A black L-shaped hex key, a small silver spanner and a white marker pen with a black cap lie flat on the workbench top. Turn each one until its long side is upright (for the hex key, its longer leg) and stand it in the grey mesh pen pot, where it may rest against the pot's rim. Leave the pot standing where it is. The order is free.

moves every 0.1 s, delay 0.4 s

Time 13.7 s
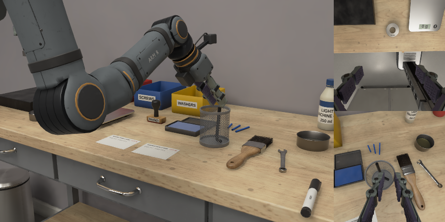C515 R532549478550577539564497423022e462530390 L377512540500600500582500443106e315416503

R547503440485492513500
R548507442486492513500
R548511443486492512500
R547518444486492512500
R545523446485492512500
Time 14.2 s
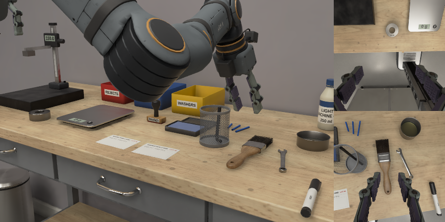C515 R546548458532591527573495432040e492510370 L377512540500600500582500443106e315416503

R540529450484492513500
R534534456484492513500
R524537465485492512500
R514538472486493510500
R503534478490494507500
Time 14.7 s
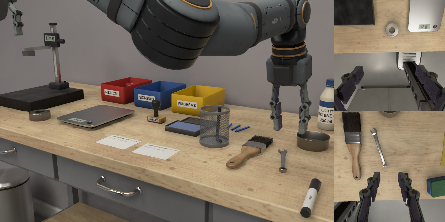C515 R566554434511599510582497443040e501499370 L377512540500600500582500443106e315416503

R496528482
R494518487
hold
hold
R498500499
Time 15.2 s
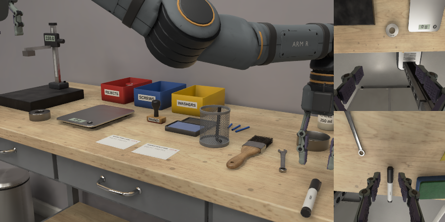C515 R574568421495600494587501451040e504501388 L377512540500600500582500443106e315416503

hold
hold
R498506498
R497513497
R497517497
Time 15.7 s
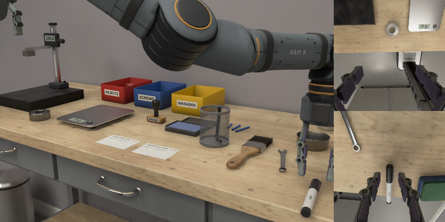C515 R573572419495600493588501452040e504503388 L377512540500600500582500443106e315416503

R498515498500500499469
R498510499
R498506499
hold
R499500499500500500500
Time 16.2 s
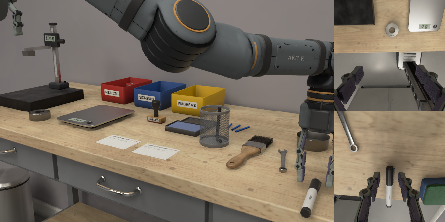C515 R573576419495600492587500452040e503503389 L377512540500600500582500443106e315416503

hold
hold
hold
hold
hold
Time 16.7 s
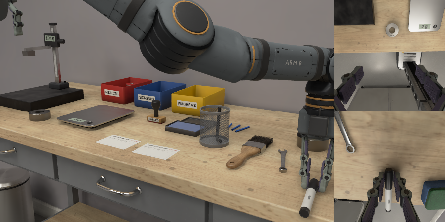C515 R573578419496600492588500452019e503504389 L377512540500600500582500443106e315416503

hold
R498489501
R496479505501498499500
R492465513503496498500
R486456522506493497500
R480451532509491497500
R476450541512490498500
R473452548514490499500
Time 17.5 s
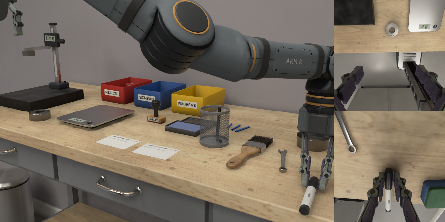C515 R573576419496600492588500452019e503504388 L377512540500600500582500443106e315416503

R472455552516490499500
R471457555518491499500
R471459556519491499500
R471460557521491498500
R469462557523491498500
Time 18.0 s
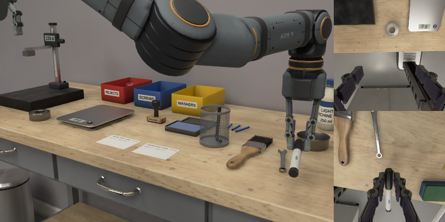C515 R567561429501600501592499460019e502503379 L377512540500600500582500443106e315416503

R469464556524491498500
R470465553525491499500
R472468550525492499500
R473471546526492499500
R474475541526493498500
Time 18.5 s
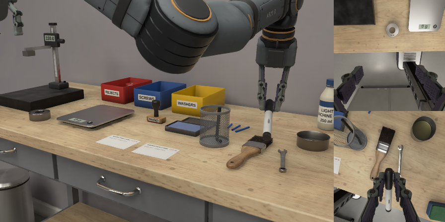C515 R556544453503596527596505473019e502502376 L377512540500600500582500443106e316416503

R475477538526493498500
R476480533526493498500
R477482530526493498500
R479486526526494498500
R480488523526494498500
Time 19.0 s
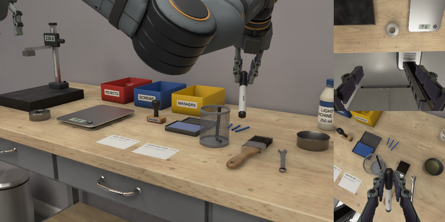C515 R546532472500583556599509486019e501502374 L377512540500600500582500443106e315416503

R481491519526495498500
R482493516526495498500
R484496512526495497500
R485498509526496497500
R487501506525496497500
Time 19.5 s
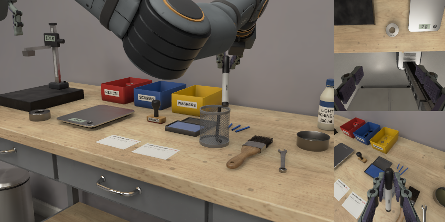C515 R537526484497560580600508498019e499503369 L377512540500600500582500443106e315416503

R488503503524497497500
R492502501518497498500
hold
hold
R499499499
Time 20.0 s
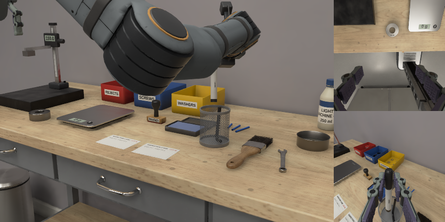C515 R531525490492531595600503507019e493508366 L377512540500600500582500443106e315416503

hold
hold
R499516499
R499533499
R499549499
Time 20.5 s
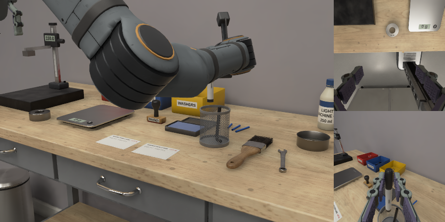C515 R529526490490516598600500510019e489511367 L377512540500600500582500443106e316416503

R499553499
R499550499
R499543499
R499535499
R499527498
R499518499
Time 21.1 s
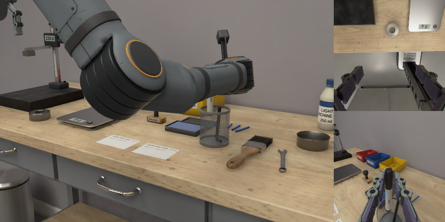C515 R529538490490515598599500510019e484517372 L377512540500600500582500443106e315416503

R499510499499501500514
R499504499
hold
R499500498500500500500
hold
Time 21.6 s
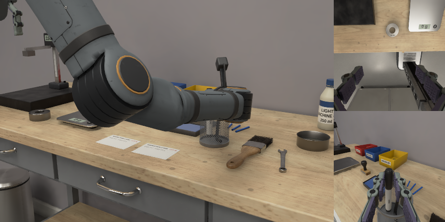C515 R529552490490515598599500510019e480521378 L377512540500600500582500443106e315416503

hold
hold
hold
hold
hold
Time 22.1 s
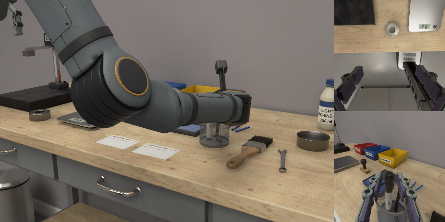C515 R529553490491516598600500509033e479522378 L377512540500600500582500443106e315416503

R501492490
R503486481499500500500
R507483472494502500500
R511484467487505501500
R516489464482507502500
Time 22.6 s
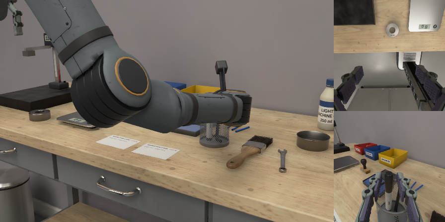C515 R529553490491516598600500510033e479522378 L377512540500600500582500443106e315416503

R522494461479508502507
R527500460478509502500
R532505458477509502500
R536509457477509502500
R539512455476509502500
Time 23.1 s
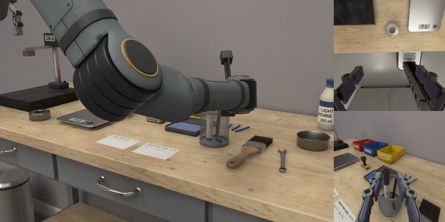C515 R532548481494526596600502506033e484514365 L377512540500600500582500443106e315416503

R540516454476509501500
R540519454476509501500
R538522456476509502500
R536524459476510502500
R532527463476510502500
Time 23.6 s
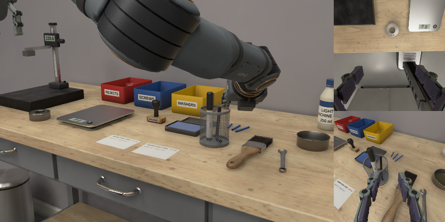C515 R544550465503554584600505493040e495496354 L377512540500600500582500443106e316416503

R528529468476510502500
R521531477479508501500
R515532488483507501500
R509531499489504500500
R504528507
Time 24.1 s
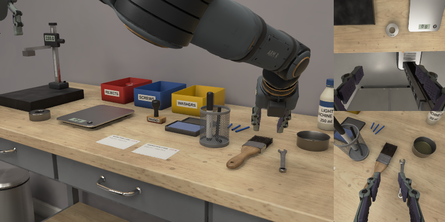C515 R558559448510577563598504480040e499492356 L377512540500600500582500443106e316416503

R501519509
R499510507499500500500
R498503503
hold
hold
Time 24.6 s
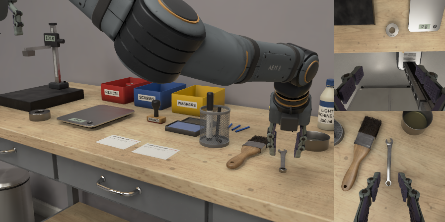C515 R565571443513589544596500471040e496504367 L377512540500600500582500443106e316416503

hold
hold
hold
R498504499500501500500
R498509498
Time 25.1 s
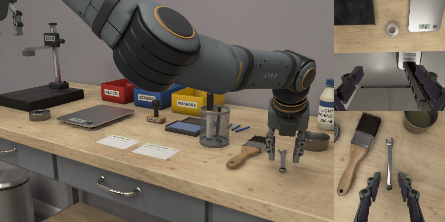C515 R565574445513589544596500471040e496506370 L377512540500600500582500443106e315416503

R498512497
R498511498500501500500
R499507499
R498504499
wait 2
R499501499
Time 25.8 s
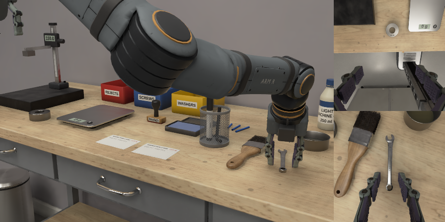C515 R565577445513589543595500470040e495508371 L377512540500600500582500443106e315416503

R499501499500500500490
R499501499500500500490
R499501499500500500490
R500501499500500500490
R500501499500500500490
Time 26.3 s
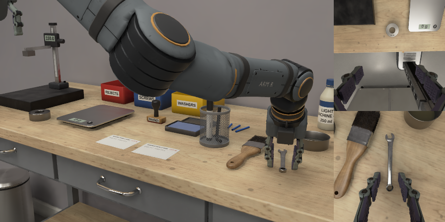C515 R565578445514589543595500470040e494508371 L377512540500600500582500443106e316416503

R500501499500500500490
R500501499500500500478
hold
hold
hold
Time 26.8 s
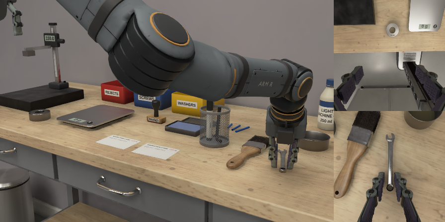C515 R565578445514589544595500470019e494508371 L377512540500600500582500443106e316416503

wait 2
R500489500499500500500
R500476501497499500500
R500459503494496499500
R498446505490493497500
R495437508487490495500
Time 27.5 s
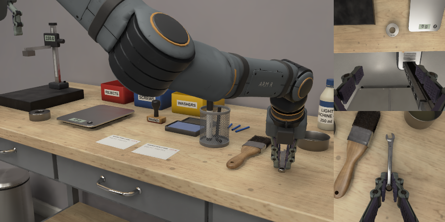C515 R565578445514589544595500470011e494508371 L377512540500600500582500443106e316416503

R491431510486488494500
R487430514487486492500
R483430518489484490500
R477433522491483488500
R472435524494482486500
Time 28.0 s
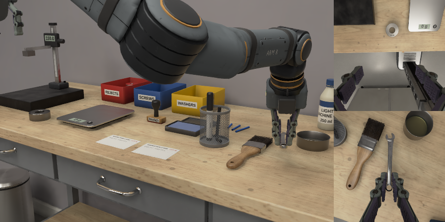C515 R564562446514593535597494477011e498504369 L377512540500600500582500443106e316416503

R468441525497482484500
R466446526500482482500
R465455526502483481500
R465462525504484480500
R466470523505485480500
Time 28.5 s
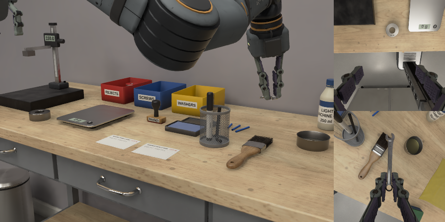C515 R557536454521594526598478499011e502500372 L377512540500600500582500443106e316416503

R467475522507485480500
R468480521508486479500
R469484520508487479500
R470488518509489478500
R472490517509490478500
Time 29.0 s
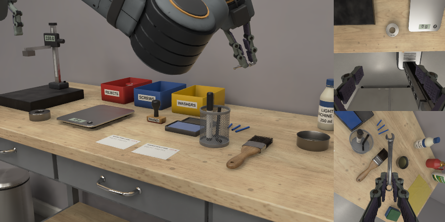C515 R545521464539586534587454518011e501501372 L377512540500600500582500443106e316416503

R473493516510490478500
R475496515510491478500
R477499514511491478500
R478501512511492478500
R480503511511493477500
